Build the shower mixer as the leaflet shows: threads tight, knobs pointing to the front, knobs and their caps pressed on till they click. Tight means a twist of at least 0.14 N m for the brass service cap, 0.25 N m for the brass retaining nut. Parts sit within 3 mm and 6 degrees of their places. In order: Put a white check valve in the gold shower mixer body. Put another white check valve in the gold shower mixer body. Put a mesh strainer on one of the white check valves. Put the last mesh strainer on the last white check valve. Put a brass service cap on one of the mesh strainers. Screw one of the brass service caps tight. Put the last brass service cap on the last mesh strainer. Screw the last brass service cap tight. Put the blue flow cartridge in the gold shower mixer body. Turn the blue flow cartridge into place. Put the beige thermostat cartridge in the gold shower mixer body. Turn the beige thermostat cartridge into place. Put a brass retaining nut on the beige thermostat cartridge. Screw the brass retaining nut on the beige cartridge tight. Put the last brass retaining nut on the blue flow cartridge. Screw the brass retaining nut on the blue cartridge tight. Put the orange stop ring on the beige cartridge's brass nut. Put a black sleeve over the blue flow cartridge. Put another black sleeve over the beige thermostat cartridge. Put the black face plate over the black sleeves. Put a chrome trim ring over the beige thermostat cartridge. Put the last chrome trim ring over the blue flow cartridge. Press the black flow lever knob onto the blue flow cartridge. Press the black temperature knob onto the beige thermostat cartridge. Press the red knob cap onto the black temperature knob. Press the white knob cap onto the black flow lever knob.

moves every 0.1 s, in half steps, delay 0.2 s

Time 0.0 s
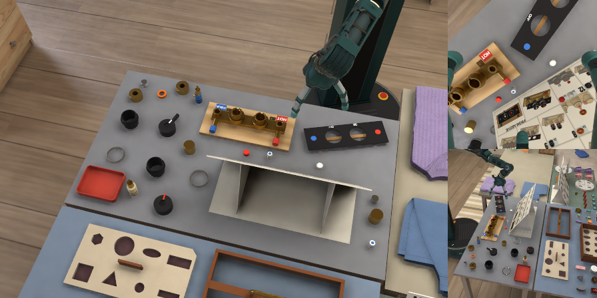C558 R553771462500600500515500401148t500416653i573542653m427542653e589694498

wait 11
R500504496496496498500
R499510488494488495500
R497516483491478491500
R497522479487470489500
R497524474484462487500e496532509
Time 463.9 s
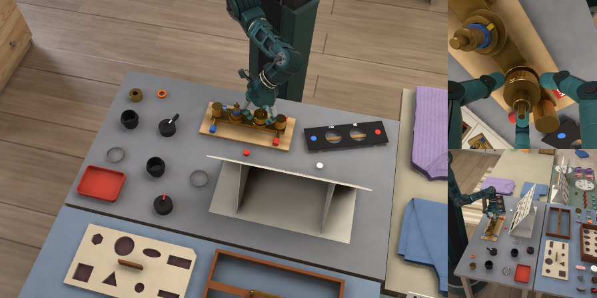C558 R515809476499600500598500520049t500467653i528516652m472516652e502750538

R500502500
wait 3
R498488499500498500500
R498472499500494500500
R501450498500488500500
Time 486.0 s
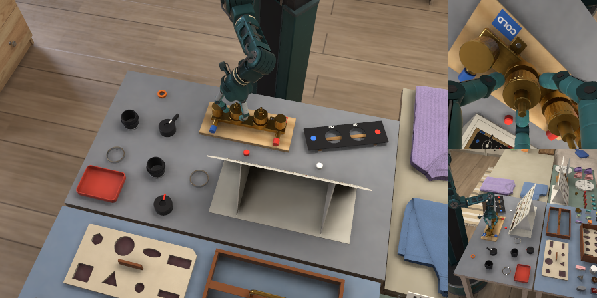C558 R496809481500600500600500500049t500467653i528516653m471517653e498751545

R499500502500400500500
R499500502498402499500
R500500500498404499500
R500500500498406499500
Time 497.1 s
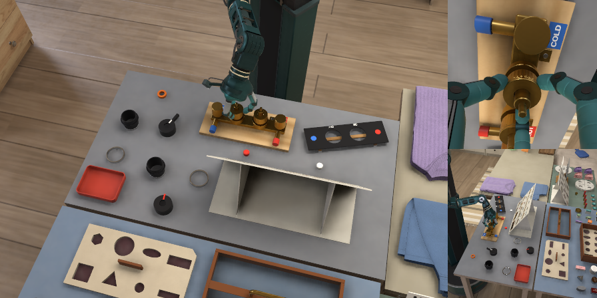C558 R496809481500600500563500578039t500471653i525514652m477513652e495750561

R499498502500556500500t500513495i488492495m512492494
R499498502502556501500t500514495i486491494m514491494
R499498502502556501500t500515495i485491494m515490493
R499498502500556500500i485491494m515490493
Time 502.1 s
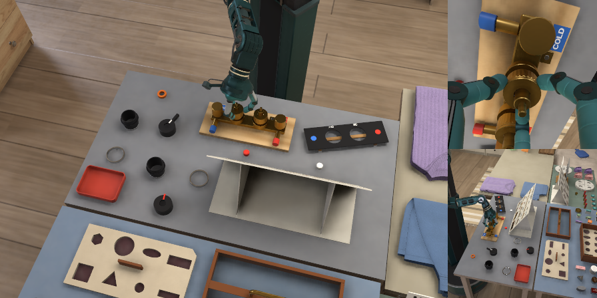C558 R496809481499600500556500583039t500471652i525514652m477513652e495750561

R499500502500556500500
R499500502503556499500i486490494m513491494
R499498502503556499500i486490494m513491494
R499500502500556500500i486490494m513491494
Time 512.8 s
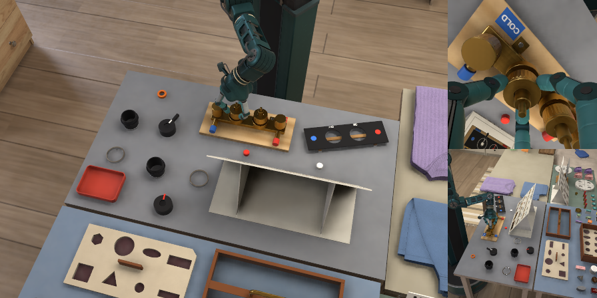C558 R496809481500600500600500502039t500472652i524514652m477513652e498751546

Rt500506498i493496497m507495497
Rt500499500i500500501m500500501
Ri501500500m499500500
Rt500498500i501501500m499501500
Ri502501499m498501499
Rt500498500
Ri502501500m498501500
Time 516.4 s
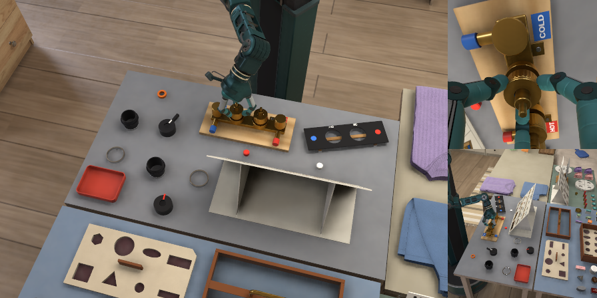C558 R496809481500600500585500553038t500472652i524514651m477513652e495750556

R501500503500554500500
R499500502500554500500
R499500502503542499500
hold
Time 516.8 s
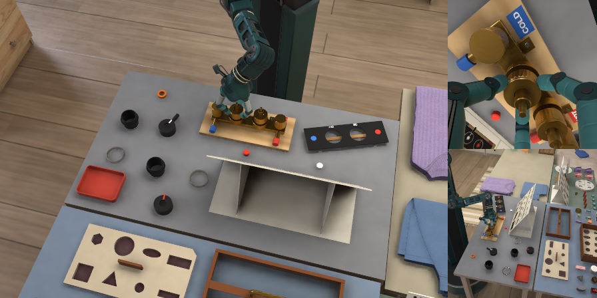C558 R496809481500600499599501516038t500472652i524514651m477513652e497751549

hold
R501498503500500500500
hold
Ri486491494m514490493
Rt500507498i493495497m507495497
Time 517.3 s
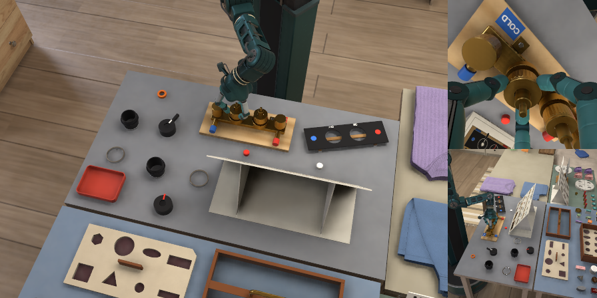C558 R496809481500600500600500502038t500472652i524514651m477513652e498751546

Rt500499500i499500500m501500500
Ri501500500m499500500
Rt500499500i501501500m499501500
Rt500498500i502501500m499501500
Ri502501500m499501500
R500500500
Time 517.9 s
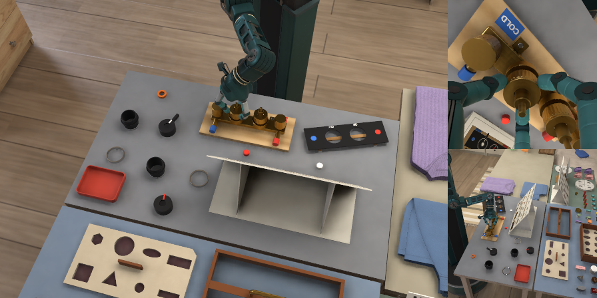C558 R496809481500600500600500502042t500470652i525515652m475515652e498751546

hold
R500500500500480500500
R500500500500444500500m499501500
R498500499500416500500t500499500i501500500m498501500
R500500500500406500500
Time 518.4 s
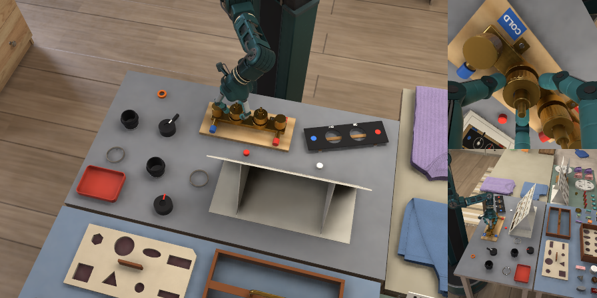C558 R496809481500600500599500512045t500469652i527516652m474515652e498751546

R500500500498404499500t500499500
R500500500498406499500t500499500i501501500
R500500500498406499500
R500502500498408499500
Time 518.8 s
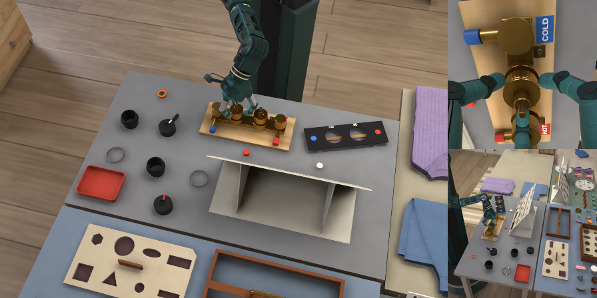C558 R496809481500600501570500571048t500468652i528516652m472516652e495750557

R498500499498426499500m499500500
R498500499498460499500
hold
hold
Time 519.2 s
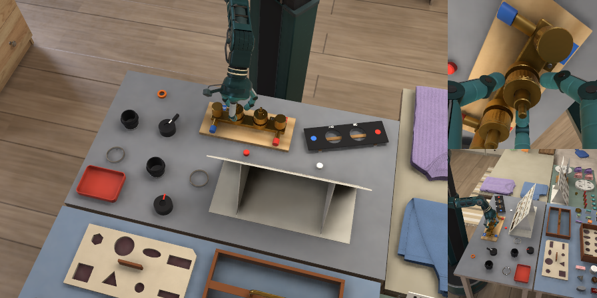C558 R496809481500600500520500598049t500467652i529516652m472516652e497749564

Rt500505500i497498500m504498500
hold
Rt500505500m504498500
Rt500500499i497498500m504498500
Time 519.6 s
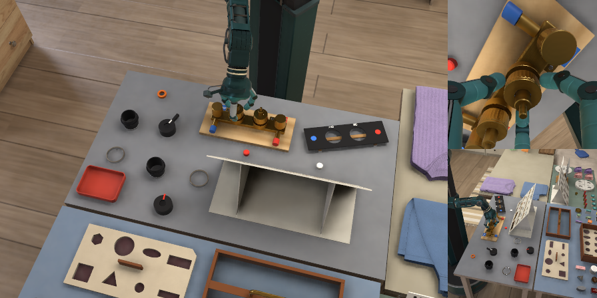C558 R496809481500600500518500598046t500469652i527516652m473516652e497749564

R500500500500510500500t500502499i498499500m502499499
R501500503500530500500t500508498i492496498m508495497
R502498501500546500500t500513496i487492494m514492494
R500498500500554500500t500515495i485491493m516491493
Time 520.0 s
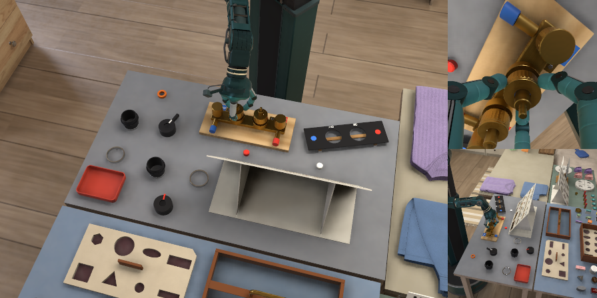C558 R496809481500600500523500597043t500470652i526515652m475514652e497749564

R498498499500556500500m514492494
R500498500502554501500
R500498500502554501500
R500498500500554500500i486491494
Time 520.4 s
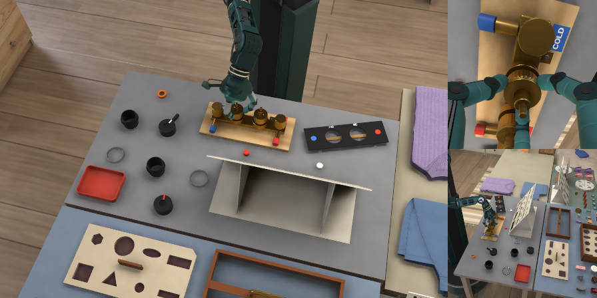C558 R496809481500600500558500581039t500472652i524514652m477513652e495750562

R500498500500554500500
R500498500500554500500
R500498500502554501500
R500498500502554501500
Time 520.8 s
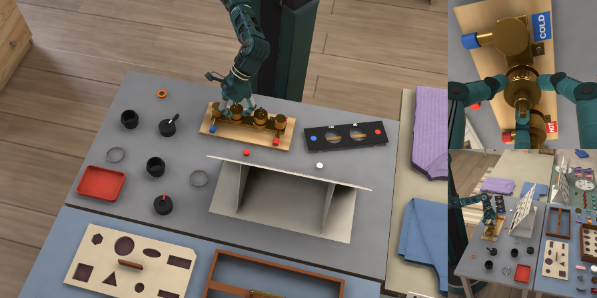C558 R496809481500600500584500554039t500472652i524514652m477513652e495750556

R500498500500554500500
R499498502500554500500
R500498500500544500500i486491494m513491494
R500498500502522501500i486491494m513491494
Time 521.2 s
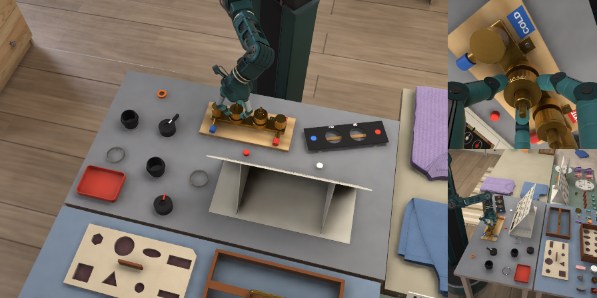C558 R496809481500600499599500517039t500472652i524514652m477513652e497751549

Ri486490494m513491494
Ri486490494m513491494
R499498502500500500500i486490494m513491494
Rt500508497i492494497m507495497
Rt500501500i499499500m501499500
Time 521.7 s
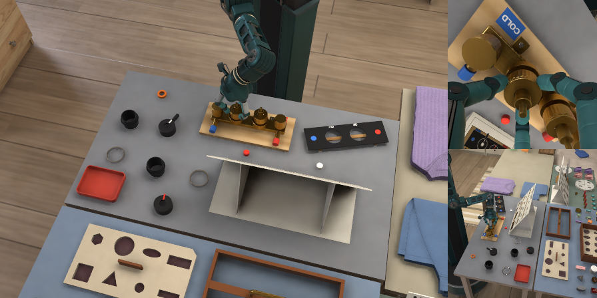C558 R496809481500600500600500502039t500472652i524514652m477513652e498751545

Rt500499500i501500500m499500500
Rt500498500i501501500m499501500
Rt500498500i502501500m499501500
R500500500t500498500i502501500m498501500
Rt500498500
hold
Rm499501500
Rt500499500
R500500500500484500500i501500500m499501500
R500500500500448500500
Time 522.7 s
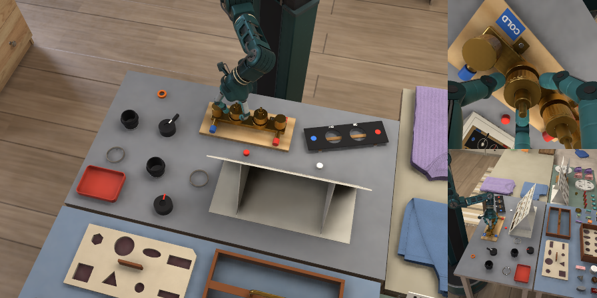C558 R496809481500600500600500502047t500468653i528516652m473516652e498751546

R501500503501418498500
R501500503500406500500
R499500502498406499500
R500500500498406499500
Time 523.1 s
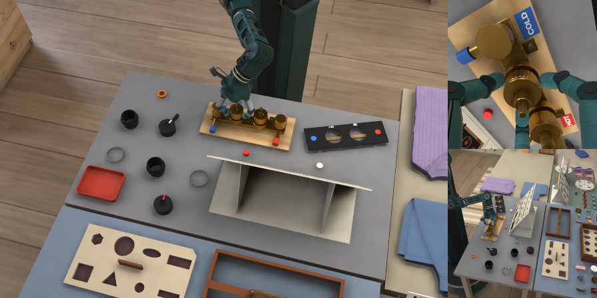C558 R496809481500600501591500542049t500467653i528516652m472516652e497751551

R500500500498406499500
R500500500500408500500
R498498499498422499500
R498498499498456499500
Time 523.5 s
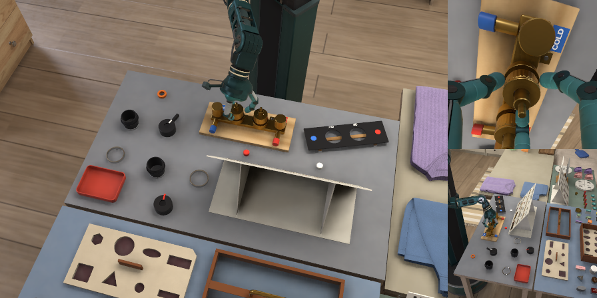C558 R496809481500600501544499590049t500467653i528516652m472516652e495750561

hold
hold
Rt500505500i496498500m504498500
hold
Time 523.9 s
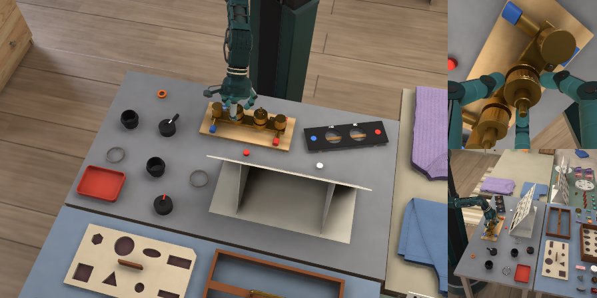C558 R496809481500600500518500598049t500467653i528516652m472516652e497749564

Rt500506500i496498500m504498500
Rt500506500i496497500m504498500
R499502502500508500500t500501500i499500500m501500500
R499502502500528500500t500506498i493496498m506496498
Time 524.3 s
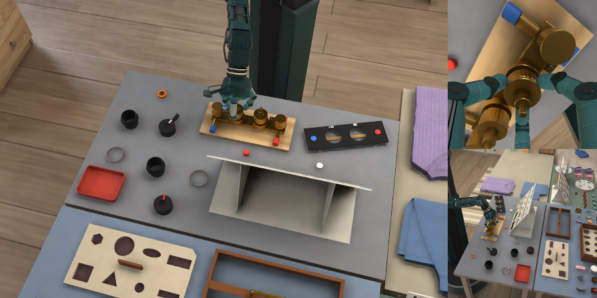C558 R496809481500600500519500598042t500471653i526515653m475514653e497749564

R500502500500546500500t500510495i487493494m513493494
R500500500500554500500t500515494i483490492m517490492
R500498500500554500500
R500498500500554500500
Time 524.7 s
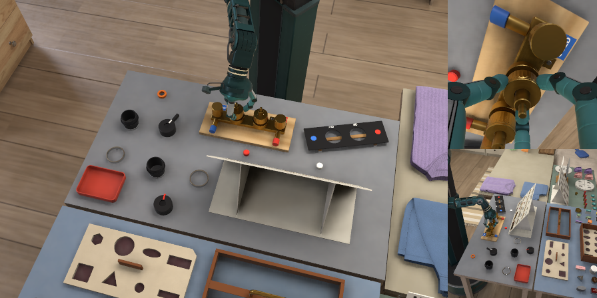C558 R496809481500600500540500592039t500472653i524514652m476514652e496749564

R500498500500554500500
R500498500502554501500
R500498500502554501500
R500498500500554500500
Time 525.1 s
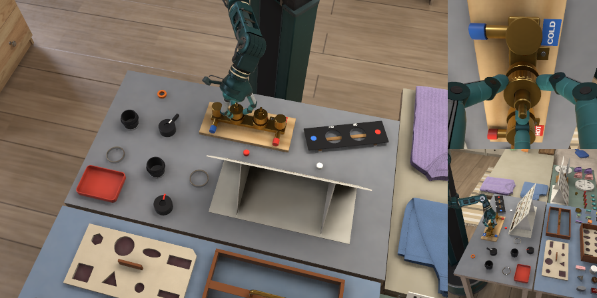C558 R496809481500600500572500570038t500472652i524514652m476514652e495750559

R500498500500554500500
R500498500500554500500
R500498500502554501500
R500498500502552501500
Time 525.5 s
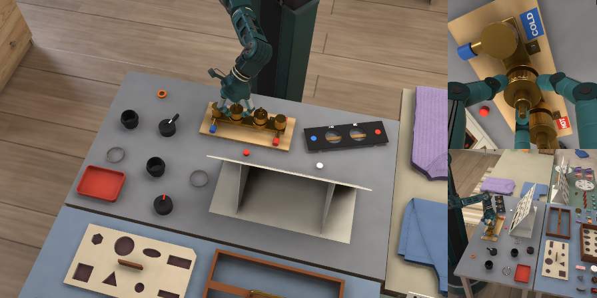C558 R496809481500600500593500537038t500472652i524514652m476514652e496751553

R500498500500544500500
R500498500500526500500
hold
hold
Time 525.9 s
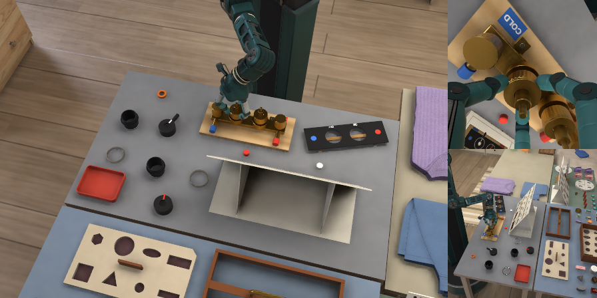C558 R496809481500600500600500504038t500472652i524514652m476514652e498751547

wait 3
R500496500
hold
hold
Rt500508497i490494496m510494496
Rt500501500i498499500m502499500
Rt500499500i501500500m499500500
Rt500499500i501501500m499501500
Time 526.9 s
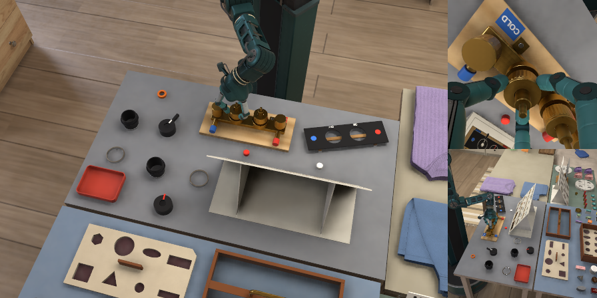C558 R496809481500600500600500502039t500472653i524514652m476514652e498751546

Rt500498499i501501499m498501499
Rt500498499i502501499
Rt500497500i503502500m497502500
Ri502501500m498501500
R500500500500486500500
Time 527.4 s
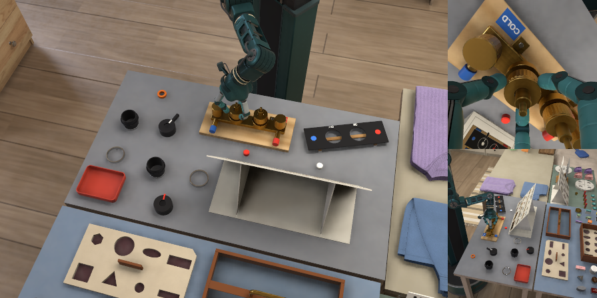C558 R496808481500600500600500502045t500469652i527515652m474515652e498751546

R500500500500452500500m499501500
R501502503500420500500
R501500503500406500500
R501500503500406500500
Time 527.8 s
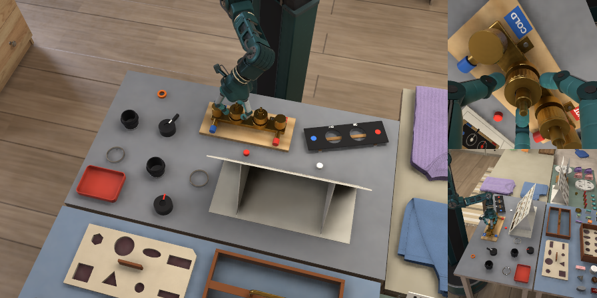C558 R496809481500600500597500524049t500467653i528516652m472516652e497751548

R500500500498406499500
R500500500498406499500
R500500500498408499500
R500500500498420499500
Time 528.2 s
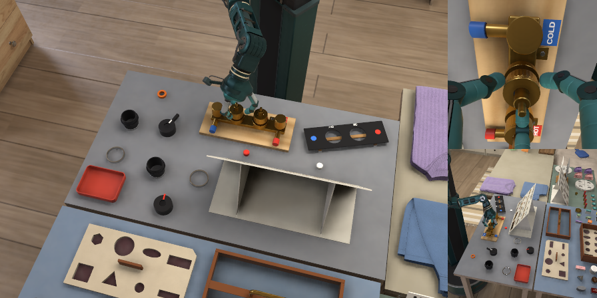C558 R496809481500600501560500580049t500467653i528516652m472516652e495750559

R498500499498452499500
hold
hold
Rt500504500i497498500m503498500
